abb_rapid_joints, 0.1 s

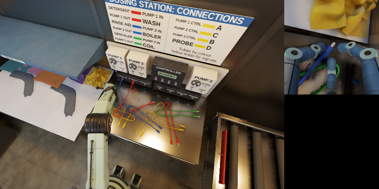R joints -24 49 76 70 17 -29, 653 387 929, 47 54 -70, 88 -30 36, 27, tips 0 -21 147, 18 11 146, -18 11 147. Torso joints 280. Base. Camera 199 -141 1909, 44 20 -88, 38 -93 -2
MoveAbsJ [-24.2,48.6,76.3,69.6,16.5,-28.9], vmax, fine, tool0;
g_MoveTo 26.5;
Set_thumb [0.0,-21.2,146.9];
Set_index [18.2,10.9,146.4];
Set_middle [-18.4,10.8,146.8];
Set_torso [280.0];
Set_base [0.0,0.0,0.0];

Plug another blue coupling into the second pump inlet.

MoveAbsJ [-24.2,49.0,76.5,71.8,16.3,-31.1], vmax, fine, tool0;
g_MoveTo 27.2;
Set_thumb [0.0,-21.2,147.0];
Set_index [18.3,11.0,146.3];
Set_middle [-18.5,10.8,146.7];
Set_base [-0.1,0.0,0.0];
